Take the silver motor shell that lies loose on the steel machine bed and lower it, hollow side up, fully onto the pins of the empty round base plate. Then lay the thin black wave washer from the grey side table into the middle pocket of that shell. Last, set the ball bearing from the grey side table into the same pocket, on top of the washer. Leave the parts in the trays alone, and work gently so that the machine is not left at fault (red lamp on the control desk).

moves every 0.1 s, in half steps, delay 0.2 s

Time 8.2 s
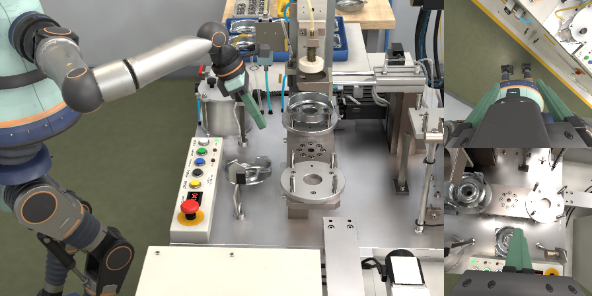C533 R511683560542591497492501400000e423639530 L409633670500600500563500422080e364598721

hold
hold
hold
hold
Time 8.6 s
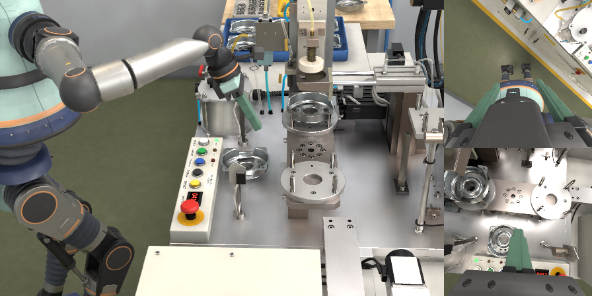C533 R510685561542591497492500400000e422639529 L409633670500600500563500422080e364598721

hold
R500500500500498500538
R500502502500494500500
R501504504500488500500
R503506505500480500500
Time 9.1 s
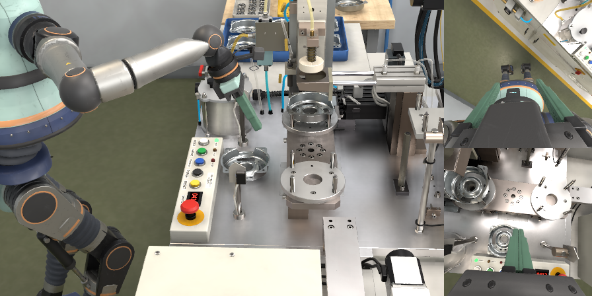C533 R510685561542591497493500400008e422639529 L409633671500600500563500422080e364598721

R505508505500474500500
R507508507500470500500
R507508509500466500500
R507510509500464500500
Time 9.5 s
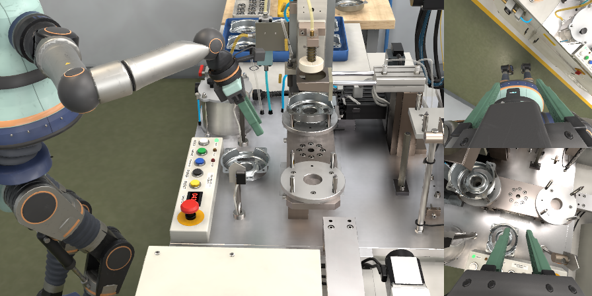C533 R511686563542591504509500400038e421639529 L409633671500600500563500422080e364598721

R507510509500464500500
R505510509500466500500
R504512511500466500500e508514501
R505510509500464500500
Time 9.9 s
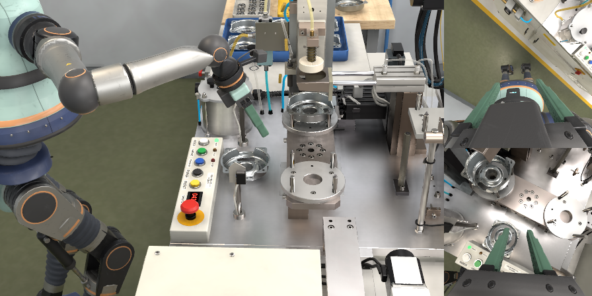C533 R512688565539591515535500406038e422640529 L409633671500600500563500422080e364598721

R507510507500464500500
R505512509500464500500
R505510509500464500500
R505510507500464500500
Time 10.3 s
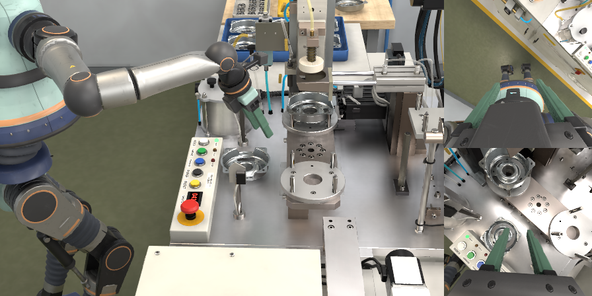C533 R513690567534591525559500419038e425642530 L409633671500600500563500422080e364598721

R505510509500464500500
R503510507498464500500
R503512507498466502500
R503514507500466502500
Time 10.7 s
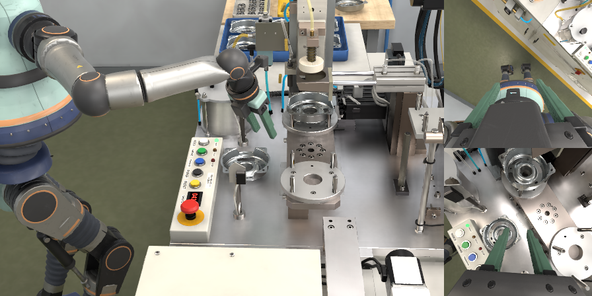C533 R514692569526590534578500438038e429643532 L409633671500600500563500422080e364598721

R503518507500470500500
R501522504500474500500
R502524502500480500500
R502522502500486500500
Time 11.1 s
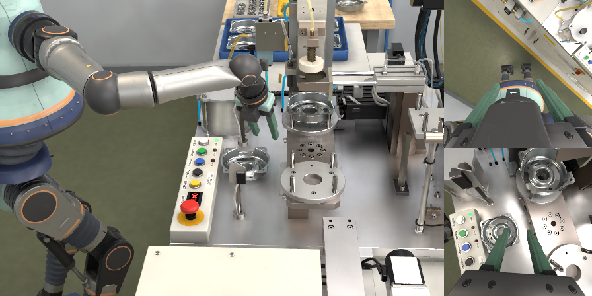C533 R515696570517591539591500459038e434644535 L409633671500600500563500422080e364598721

R502520502498492500500
R500514502
R500508500
hold
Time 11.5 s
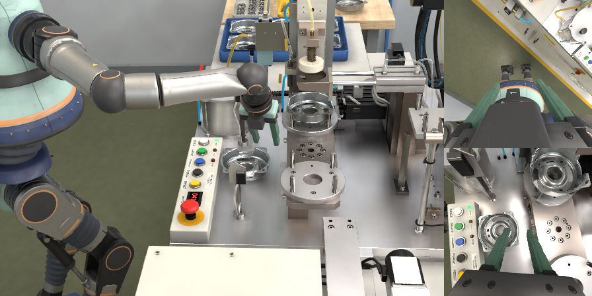C533 R515700571514591540595500467038e436645536 L409633671500600500563500422080e364598721

hold
hold
R500506500500500500486
R500514502
R500528502500498500500
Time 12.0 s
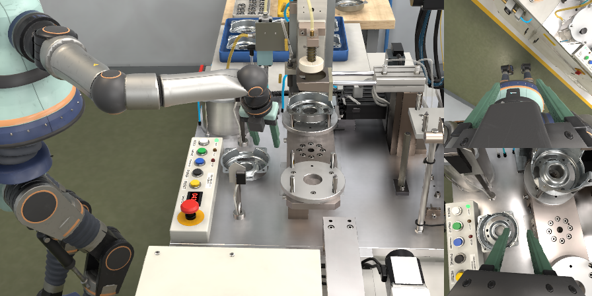C533 R515701571514591540594500467038e436645536 L409633671500600500563500422080e364598721

R500536502
R500542502
R500546502
R500544500
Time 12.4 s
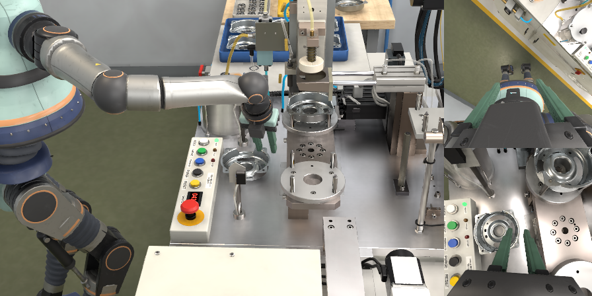C533 R515707571513591540595500468024e437645537 L409633671500600500563500422080e364598721

R500534500
R500526500
R500520498
R500512500
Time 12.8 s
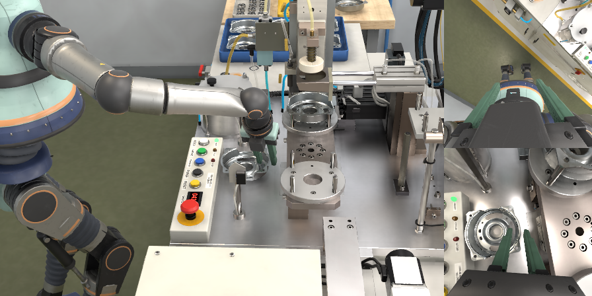C533 R515716572513591540595500468024e438646538 L409633671500600500563500422080e364598721

R500506500
R498504500
hold
hold
